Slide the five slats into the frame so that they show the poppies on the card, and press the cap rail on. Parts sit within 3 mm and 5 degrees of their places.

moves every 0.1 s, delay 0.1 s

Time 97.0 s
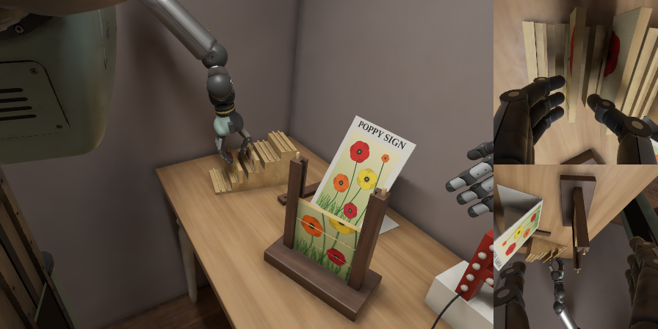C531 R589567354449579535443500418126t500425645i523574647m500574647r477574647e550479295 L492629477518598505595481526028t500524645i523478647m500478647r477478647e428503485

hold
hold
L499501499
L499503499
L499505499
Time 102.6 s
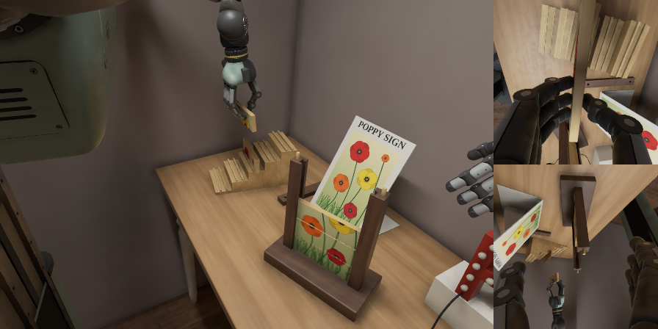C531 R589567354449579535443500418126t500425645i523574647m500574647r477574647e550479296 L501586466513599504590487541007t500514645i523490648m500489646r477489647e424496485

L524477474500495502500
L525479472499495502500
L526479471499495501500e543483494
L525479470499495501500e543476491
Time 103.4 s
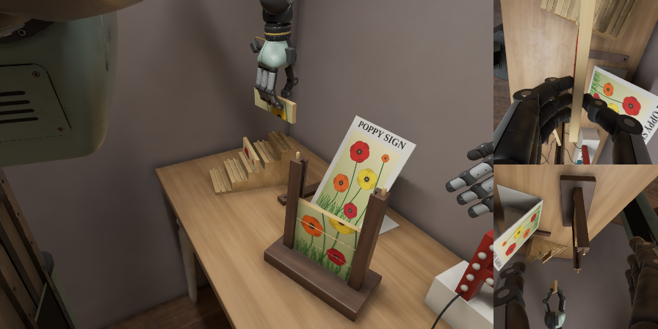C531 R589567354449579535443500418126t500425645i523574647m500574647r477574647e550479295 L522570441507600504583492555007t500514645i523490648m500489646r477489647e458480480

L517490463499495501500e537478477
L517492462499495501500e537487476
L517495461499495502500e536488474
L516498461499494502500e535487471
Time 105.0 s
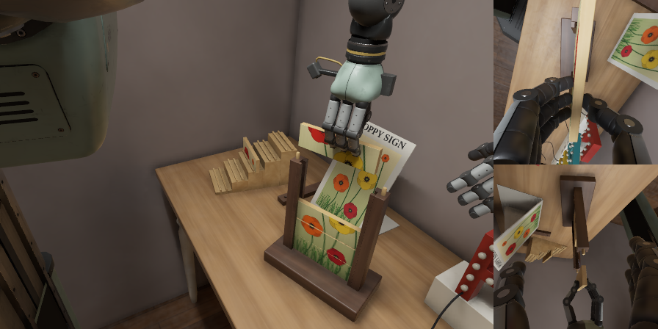C531 R589567354449579535443500418126t500425645i523574647m500574647r477574647e550479295 L548568380500600501568499573007t500514645i523490648m500489646r477489647e506468435

L501512496
L499509499
L498506500
L498503500
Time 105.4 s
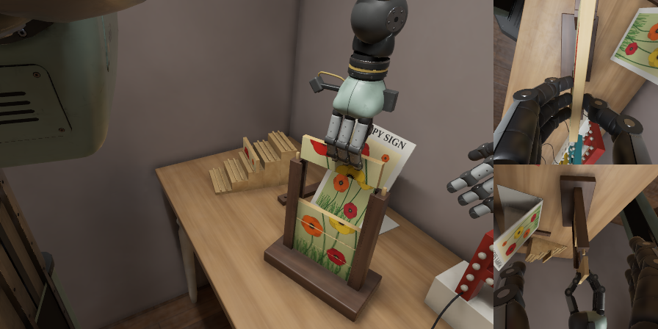C531 R589567354449579535443500418126t500425645i523574647m500574647r477574647e550479295 L549573379500600500568499573007t500514645i523490648m500489646r477489647e508472433

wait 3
Lt500487495m500506498r500509496
hold
L498499501
hold
hold
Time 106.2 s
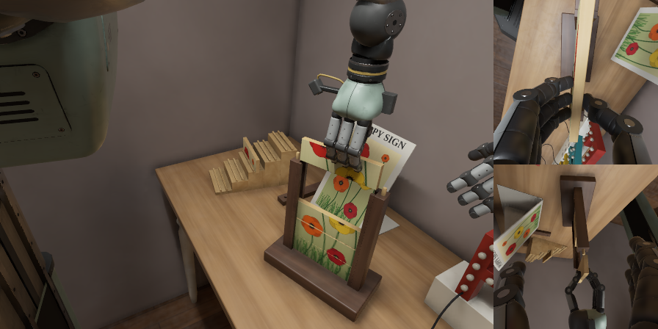C531 R589567354449579535443500418126t500425645i523574647m500574647r477574647e550479295 L549574379500600500568499573007t500514645i523489648m500489647r477489647e508473433

hold
L499499501
L500500501501500501500
L500501502
L501501501501499501500
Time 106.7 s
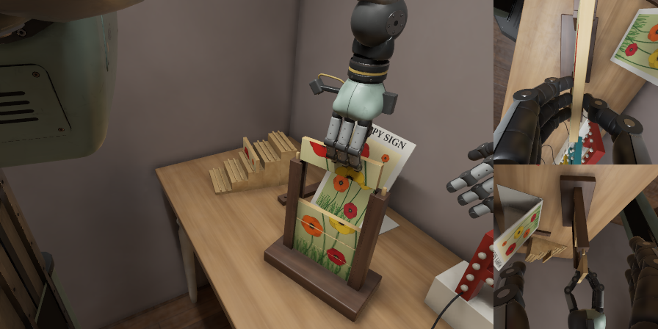C531 R589567354449579535443500418126t500425645i523574647m500574647r477574647e550479295 L549574379500600501568499573007t500514645i523489648m500489647r477489647e508473433

L501502501501499501500
L499503501
L499504501
L499504502
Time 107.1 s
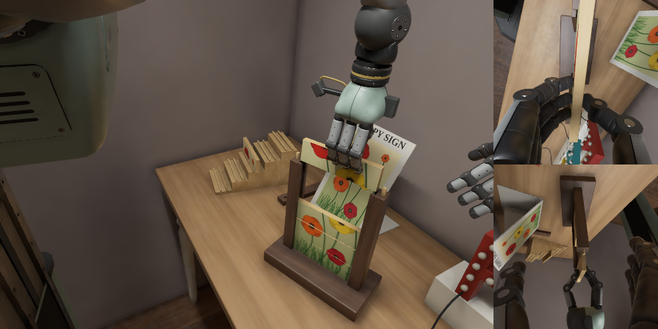C531 R589567354449579535443500418126t500425645i523574647m500574647r477574647e550479295 L550576379498600502567500574007t500514645i523489648m500489647r477489647e509474431

L499505502
L498505501
L498505500
L499505500
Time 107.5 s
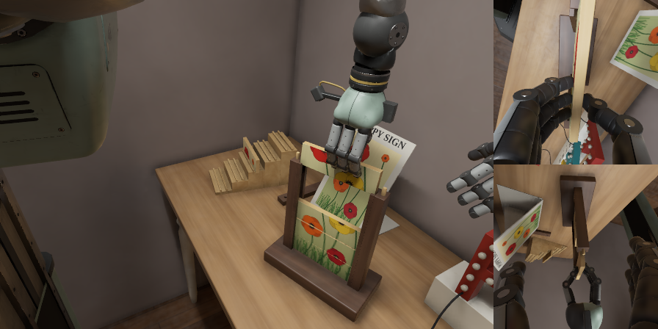C531 R589567354449579535443500418126t500425645i523574647m500574647r477574647e550479295 L550578380498600502567500574007t500514645i523489648m500489647r477489647e509475431

L499505500
L499504500
L499504500
L499505500
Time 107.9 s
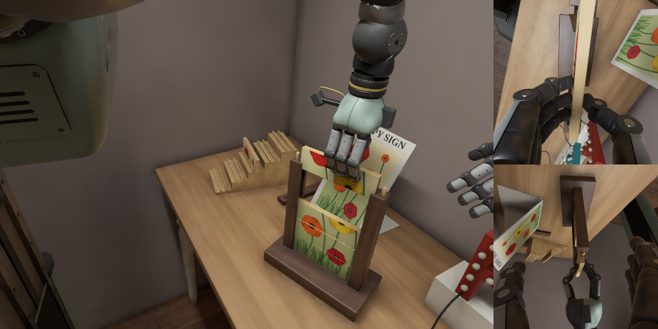C531 R589567354449579535443500418126t500425645i523574647m500574647r477574647e550479295 L550581380498600502567500574007t500514645i523489648m500489647r477489647e510477431

L499505500
L499505501
L499505501
L499504501i500510496
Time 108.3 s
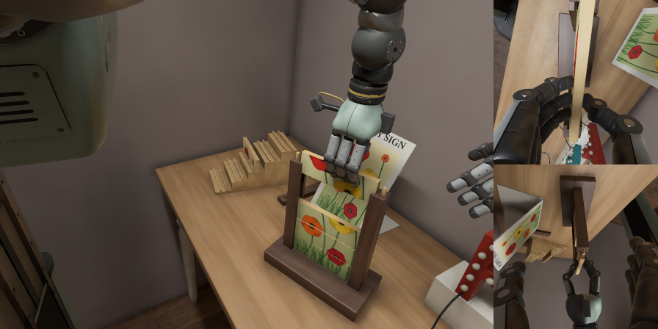C531 R589567354449579535443500418126t500425645i523574647m500574647r477574647e550479295 L550583380498600502567500574007t500514645i523489648m500489647r477489647e510478431

L499504501
L499505501
L499506501
L499506500
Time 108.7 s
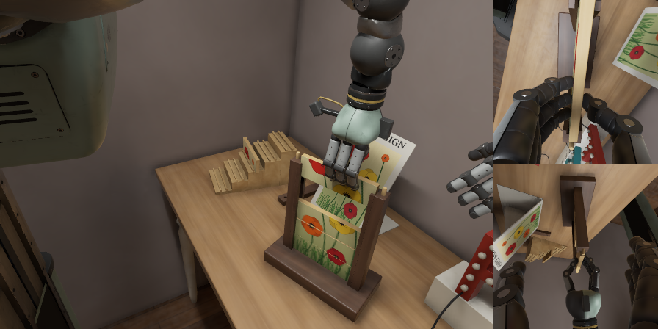C531 R589567354449579535443500418126t500425645i523574647m500574647r477574647e550479295 L550585380498600502567500574007t500514645i523489648m500489647r477489647e511480431

L499505500
L499504500
L499504501
L499505501
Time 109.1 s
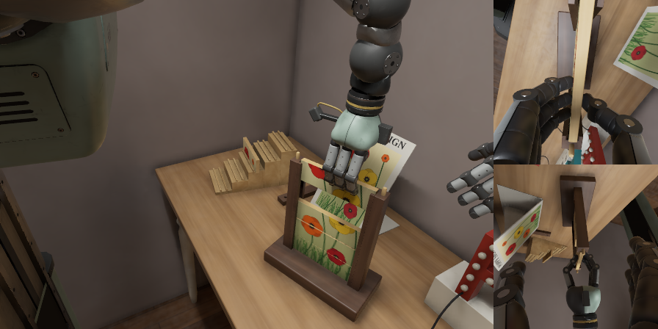C531 R589567354449579535443500418126t500425645i523574647m500574647r477574647e550479295 L550588379498600502567499574007t500514645i523489648m500489647r477489647e511482430

L499505501
L499505501
L498505501
L498506501
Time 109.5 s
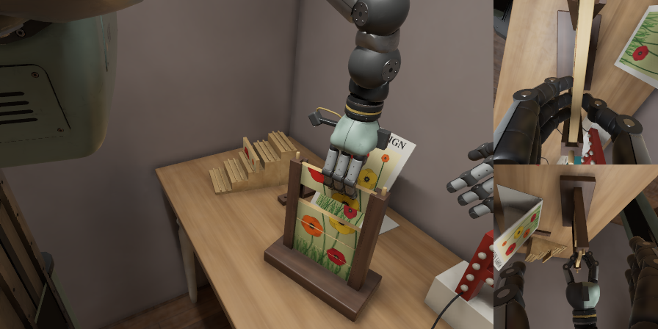C531 R589567354449579535443500418126t500425645i523574647m500574647r477574647e550479295 L550590380498600502567500574007t500514645i523489648m500489647r477489647e511483430

L498506501
L499505501
L499505500e502502495
L499505500
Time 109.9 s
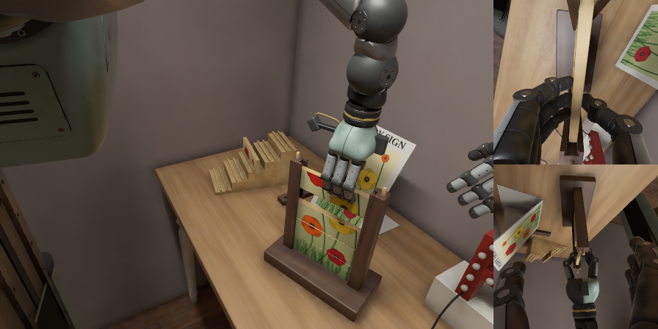C531 R589567354449579535443500418126t500425645i523574647m500574647r477574647e550479295 L550593380498600502567500574007t500514645i523489648m500489647r477489647e512485430

L499505500500500500500
L499505500
L498504500
L498504500
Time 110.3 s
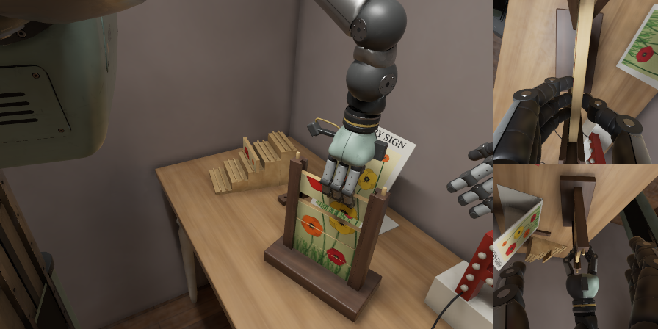C531 R589567354449579535443500418126t500425645i523574647m500574647r477574647e550479295 L550596380498600502567499574007t500514645i523489648m500489647r477489647e512486429

L498504500
L497504500
L497505500
L498506500
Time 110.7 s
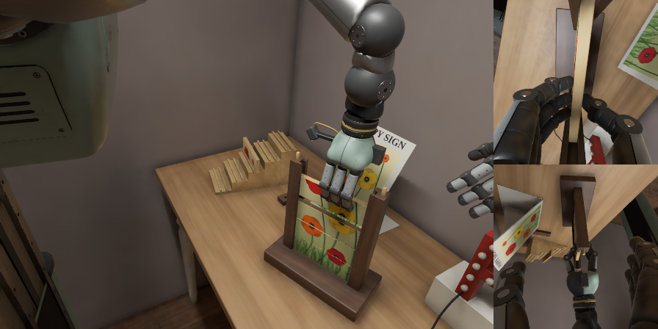C531 R589567354449579535443500418126t500425645i523574647m500574647r477574647e550479295 L550598380498600502567500574007t500514645i523489648m500489647r477489647e512487429

L499506500
L499505500
L499504499
L499503500
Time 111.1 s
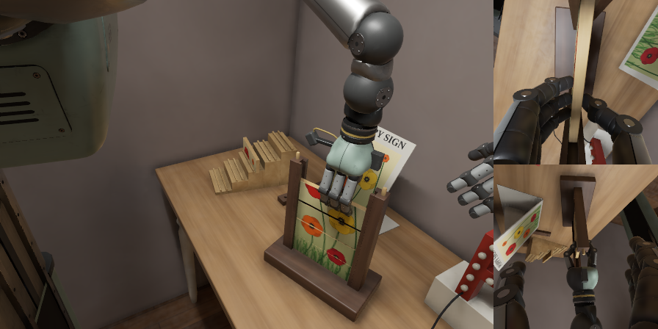C531 R589567354449579535443500418126t500425645i523574647m500574647r477574647e550479295 L550601379498600502567499574007t500514645i523489648m500489647r477489647e513489428

L499503500
L499502500
L499501500
hold
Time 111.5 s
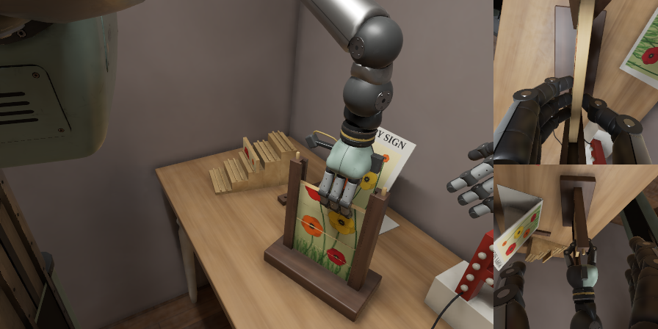C531 R589567354449579535443500418126t500425645i523574647m500574647r477574647e550479295 L550602379498600502567499574007t500514645i523489648m500489647r477489647e513490428

hold
L499499500
hold
hold
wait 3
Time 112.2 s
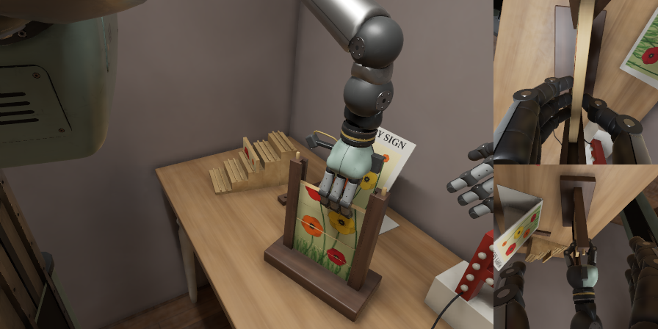C531 R589567354449579535443500418126t500425645i523574647m500574647r477574647e550479295 L550602379498600502567499574007t500514645i523489648m500489647r477489647e513490428

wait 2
Lt500489496m500506498r500508497
Lt500495498i500504498m500503499r500504498
Lt500501500i500499500m500499500r500499500
hold
Li500499500m500499500r500499500
Lt500501500i500499500m500499500r500499500
Lt500502500i500498500m500498500r500498500
Lt500506500i500494500m500494500r500494500
Lt500509500i500490499m500491500r500491500
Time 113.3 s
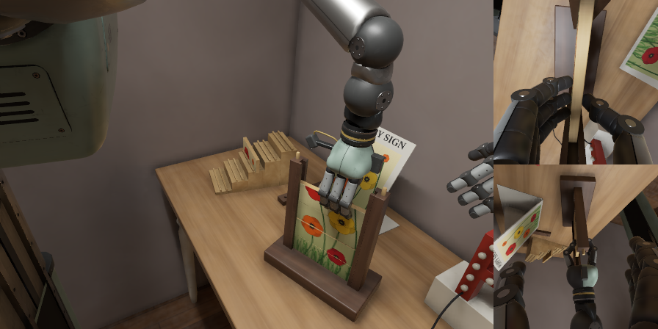C531 R589567354449579535443500418126t500425645i523574647m500574647r477574647e550479295 L550602379498600502567500574012t500516645i523487648m500487647r477487647e513490428

Lt500507500
Lt500504500i500495499
hold
hold
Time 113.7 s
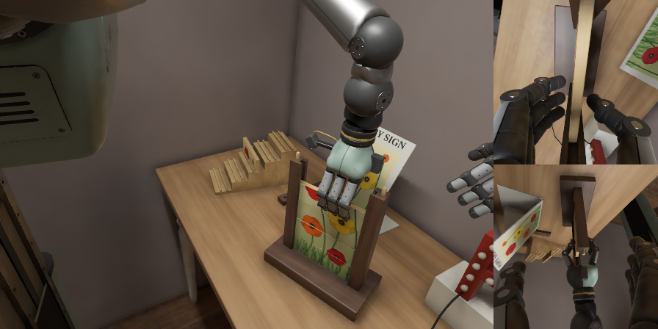C531 R589567354449579535443500418126t500425645i523574647m500574647r477574647e550479295 L550602379498600502567500574027t500524645i523478647m500479647r477479647e513490428

hold
L498497501
L498494501
L499490500
L498485500
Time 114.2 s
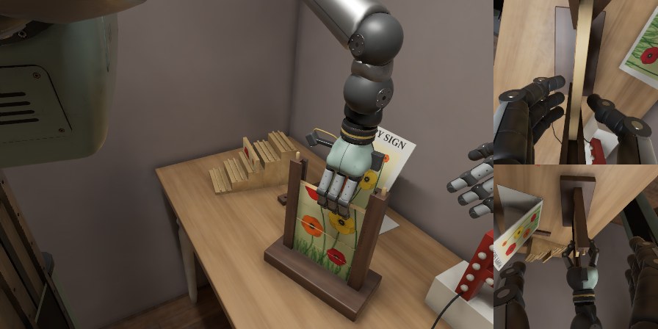C531 R589567354449579535443500418126t500425645i523574647m500574647r477574647e550479295 L550600379498600502567499574028t500524645i523478647m500478647r477478647e513489428

L498480501
L498478504
L499478511
L501479520
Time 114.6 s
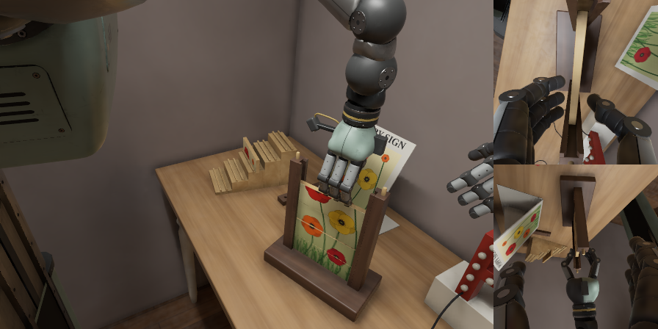C531 R589567354449579535443500418126t500425645i523574647m500574647r477574647e550479295 L550592380498600502567499574028t500524645i523478647m500478647r477478647e512485430

L504484529
L506488536
L502491542500502500500
L495492544500505499500e483491526
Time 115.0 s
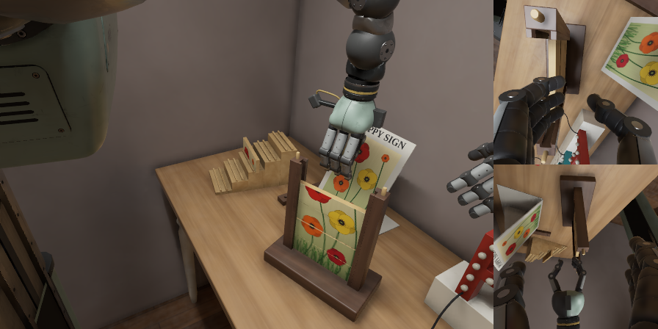C531 R589567354449579535443500418126t500425645i523574647m500574647r477574647e550479295 L552585394498600502567500574028t500524645i523478647m500478647r477478647e507480438

L485494541500507499500e480489527
L477496539501507499500
L472499536501507499500
L470502535500507499500
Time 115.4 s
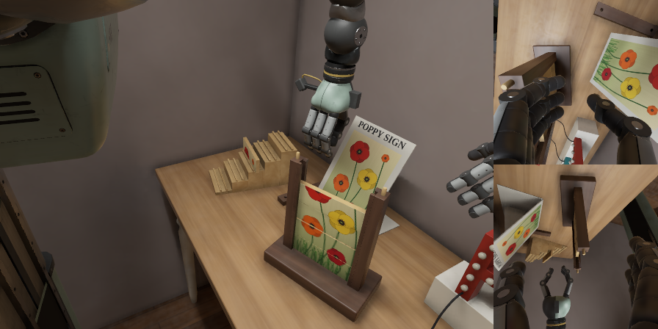C531 R589567354449579535443500418126t500425645i523574647m500574647r477574647e550479295 L545584412500600503575498567028t500524645i523478647m500478647r477478647e498475451

L470507535500507499500
L472510535501508499500
L473512535501508499500e469515528
L475512536500507499500e464524530
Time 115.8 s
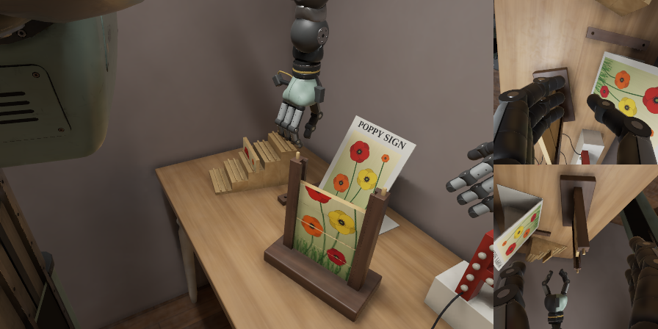C531 R589567354449579535443500418126t500425645i523574647m500574647r477574647e550479295 L533587428502600503582496557028t500524645i523478647m500478647r477478647e484476465

L477512538500507499500e465521525
L479513539501508499500e466518521
L481515537501507499500e467519518
L483516536501507499500e470515514
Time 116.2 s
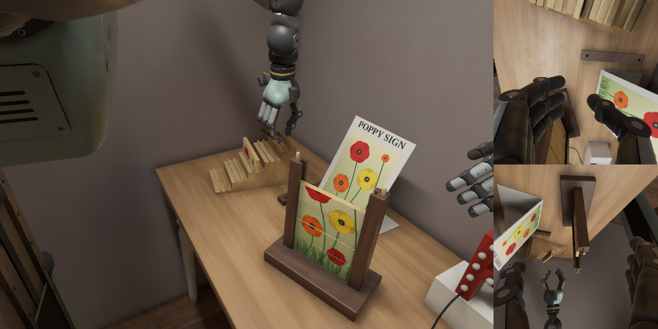C531 R589567354449579535443500418126t500425645i523574647m500574647r477574647e550479295 L523593445504600503588495548028t500524645i523478647m500478647r477478647e467485477

L482516535501507499500
L481515533501507498500e470514510
L480515534501508498500
L479515535500508499500
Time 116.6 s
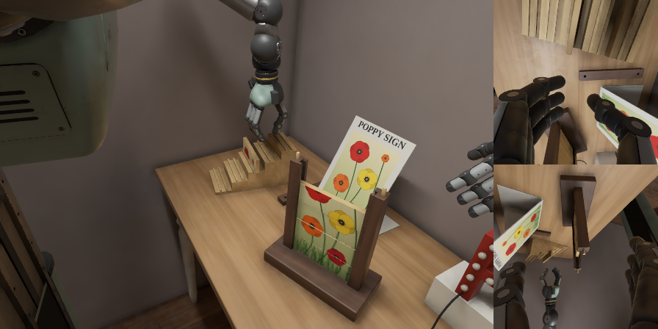C531 R589567354449579535443500418126t500425645i523574647m500574647r477574647e550479295 L515601461507600503592493538028t500524645i523478647m500478647r477478647e453492482

L481515533500507499500
L483516529501506499500
L486518523501504499500e487511501
L490519518500502499500
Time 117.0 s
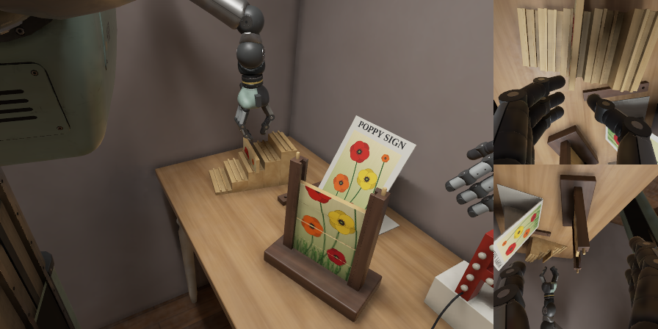C531 R589567355449579535443500418126t500425645i523574647m500574647r477574647e550479295 L507608475508600502596492528028t500524645i523478647m500478647r477478647e441495485

L493521514
L496520510
L497517505
L498513502
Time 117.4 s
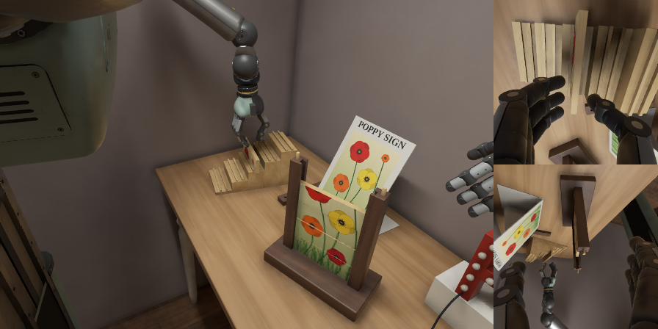C531 R589567354449579535443500418126t500425645i523574647m500574647r477574647e550479295 L505618481508600502596491527028t500524645i523478647m500478647r477478647e440499485

L498510500
L498506499
L499502499
hold
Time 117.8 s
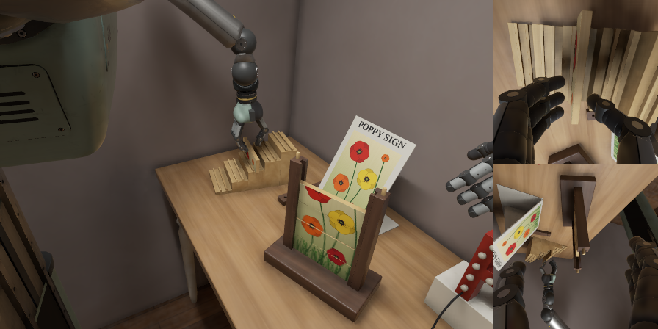C531 R589567354449579535443500418126t500425645i523574647m500574647r477574647e550479295 L505622482508600502596491527028t500524645i523478647m500478647r477478647e441501484

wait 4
L500499498
L500499497
hold
hold
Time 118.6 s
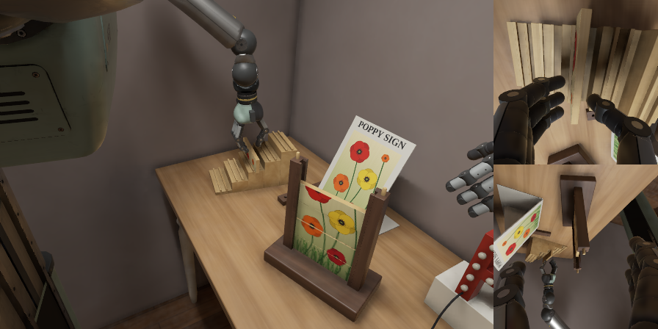C531 R589567354449579535443500418126t500425645i523574647m500574647r477574647e550479295 L505622481509600502596491527028t500524645i523478647m500478647r477478647e442501484

L499498499
L499499499
L500501498
L500503498
L500504498
L500505498
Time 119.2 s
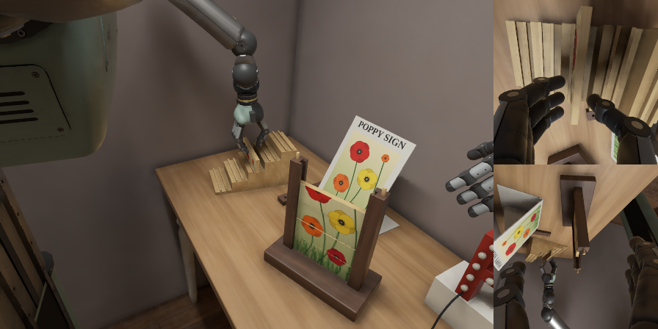C531 R589567354449579535443500418126t500425645i523574647m500574647r477574647e550479295 L505623481509600502596491527028t500524645i523478647m500478647r477478647e442502484

L500505499
L499505499
L499505498
L499505499
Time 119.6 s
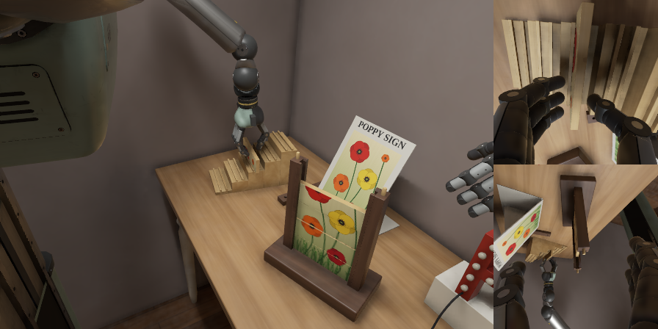C531 R589567354449579535443500418126t500425645i523574647m500574647r477574647e550479295 L505626481509600502596491527028t500524645i523478647m500478647r477478647e444503484

L499504499
L499504499
L499504499
L499504499
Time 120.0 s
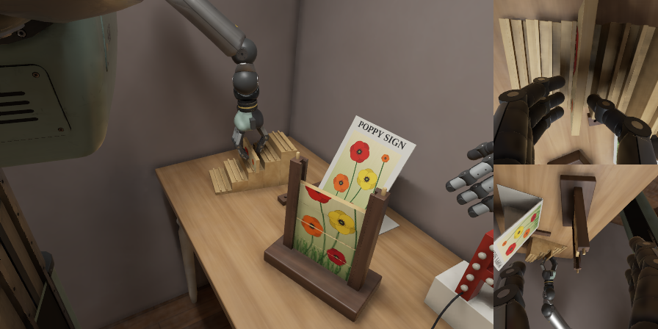C531 R589567354449579535443500418126t500425645i523574647m500574647r477574647e550479295 L505628481509600502596491527028t500524645i523478647m500478647r477478647e445504483

L499504499
hold
hold
hold
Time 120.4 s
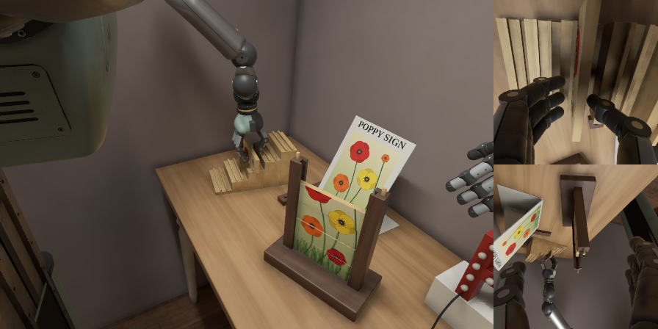C531 R589567354449579535443500418126t500425645i523574647m500574647r477574647e550479295 L505630481508600502596491527028t500524645i523478647m500478647r477478647e446505483

Lt500497500i500503500m500504500r500504500
Lt500494500i500505500m500506500r500506500
Li500505500r500506500
Lt500494500i500505500m500506500r500507500
Lt500494500i500505500m500506500r500507500
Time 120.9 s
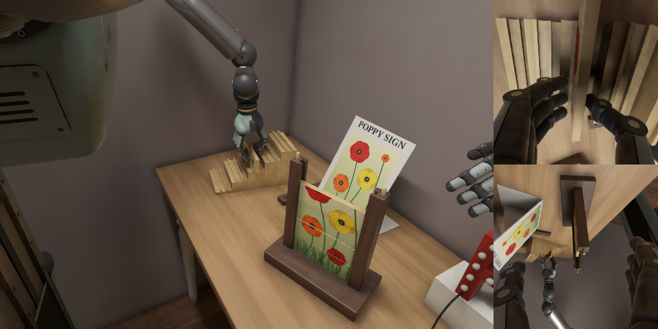C531 R589567354449579535443500418126t500425645i523574647m500574647r477574647e550479295 L505630481509600502596491527018t500519645i523482647m500483647r477483647e446505483

Lt500494500i500505500m500506500r500507500
Lt500494500i500505500m500506500r500507500
Lt500499499i500505500m500506499r500502499
Li500505500m500501499
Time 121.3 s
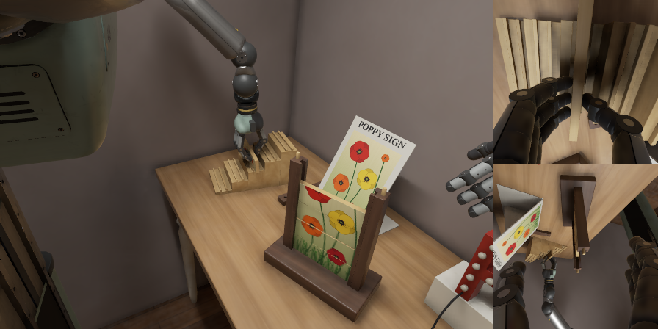C531 R589567354449579535443500418126t500425645i523574647m500574647r477574647e550479295 L505630481509600502596491527009t500515646i523488647m500488648r477489648e446505483

Lt500496499i500501500m500503499r500504499
Lt500490497i500502499m500504499r500506499
Lt500485495i500504498m500507498r500508498
Lt500484493i500506497m500508497r500509496
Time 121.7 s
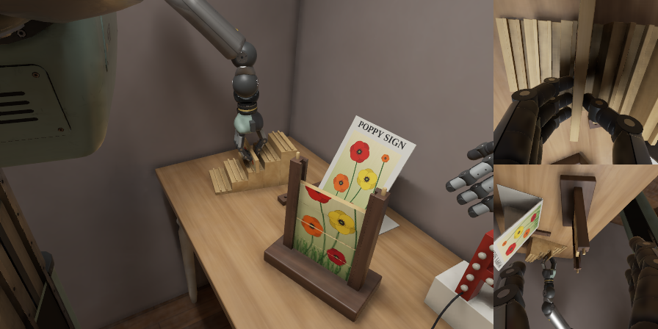C531 R589567354449579535443500418126t500425645i523574647m500574647r477574647e550479295 L505630481509600502596491527008t500515646i523489647m500489647r477489648e446505483

Li500507497r500510496
hold
Lm500509496
hold
L500498499
L500496499
L499493499
